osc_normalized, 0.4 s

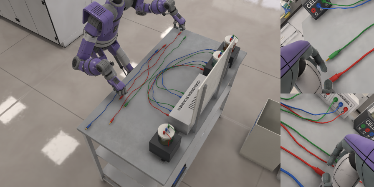R 374 -402 36, 0 -8 -100, 100 1 0, 9, tips 18 30 106, 18 64 108, 6 43 74, -10 40 66. L 372 382 36, 0 8 -100, -100 2 0, 10, tips 18 -29 106, 18 -64 108, 6 -44 74, -10 -40 66. Base. Camera 1114 -1174 1331, -38 51 -78, 82 57 -3

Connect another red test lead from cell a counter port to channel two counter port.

[0.041, 0.028, -0.225, 0.001, 0.005, 0.000, 0.81, 0.000, 0.000, 0.000, 0.000, 0.000, 0.000, 0.000, 0.000, 0.000, 0.000, 0.000, 0.000, 0.040, -0.031, -0.226, 0.000, 0.000, 0.000, 0.80, 0.000, 0.000, 0.000, 0.000, 0.000, 0.000, 0.000, 0.000, 0.000, 0.000, 0.000, 0.000, 0.000, 0.000, 0.000]
